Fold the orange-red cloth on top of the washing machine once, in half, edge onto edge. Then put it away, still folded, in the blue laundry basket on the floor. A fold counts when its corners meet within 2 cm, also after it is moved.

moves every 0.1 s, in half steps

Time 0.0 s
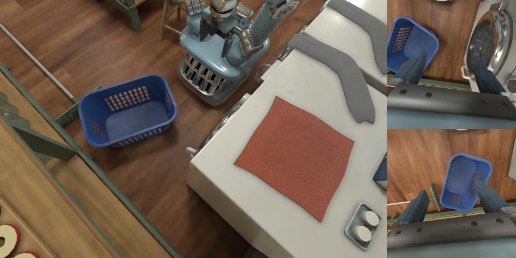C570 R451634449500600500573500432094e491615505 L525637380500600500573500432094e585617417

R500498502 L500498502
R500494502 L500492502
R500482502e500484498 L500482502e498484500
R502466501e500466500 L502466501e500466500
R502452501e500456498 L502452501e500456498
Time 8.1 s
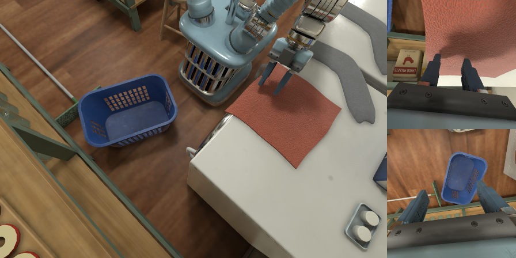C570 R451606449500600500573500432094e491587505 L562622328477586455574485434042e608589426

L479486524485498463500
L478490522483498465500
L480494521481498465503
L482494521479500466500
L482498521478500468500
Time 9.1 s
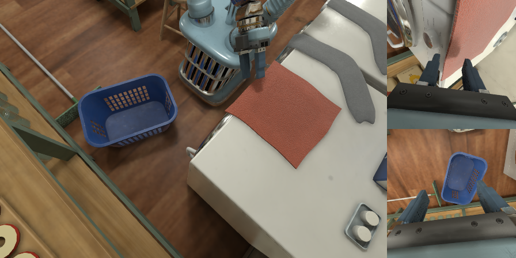C570 R451606449500600500573500432094e491587505 L552624337524562425549426454045e605588427

L499524502473500472500
L505524497475500473500
L507514496484500483500
L504504499
hold
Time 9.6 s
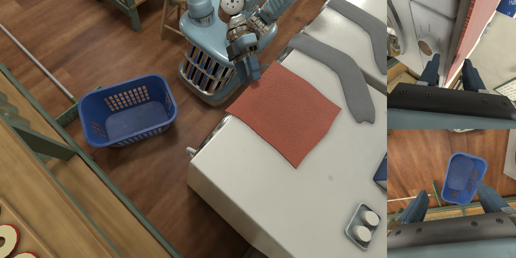C570 R451606449500600500573500432094e491587505 L553628337533543416534412468045e603588424

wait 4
L502498501
hold
hold
hold
L514500488500500500460
L523502478500500500460
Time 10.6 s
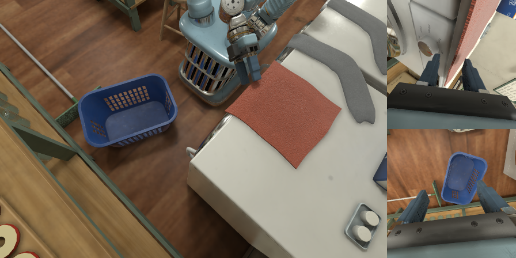C570 R451607449500600500573500432094e491587505 L554629336533543416534412468043e603588424

L522496480500500500460
L512488491500500500472
L507482496
L504490499
L502494500
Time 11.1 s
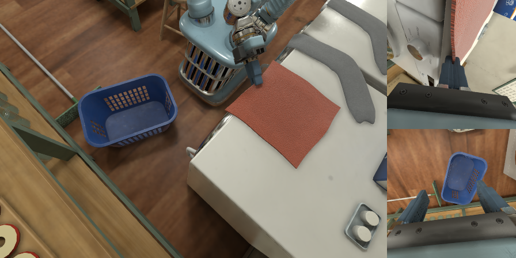C570 R451607449500600500573500432094e491587505 L557626333533543416534412468003e604588425

hold
hold
hold
L506492499511502512500
L509486494522504522500
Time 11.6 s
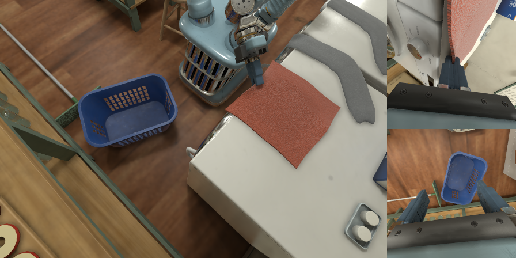C570 R451607449500600500573500432094e491587505 L558626333530549418538415463003e605588426

L512482491527506528500
L510484491527506528500
L512484491525504529500
L514484488527502528500
L514484488527502528500
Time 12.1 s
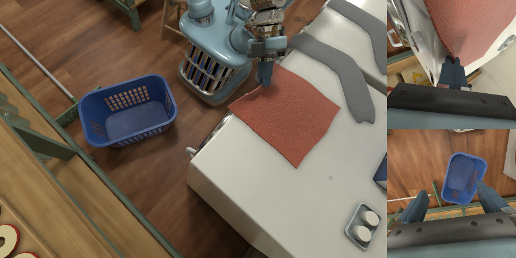C570 R451606449500600500573500432094e491587505 L561622330512573432555438444003e607588428

L514486488527502528500
L514486488527502526500
L512486489529502526500
L512488489529500528500
L514490488527500528500
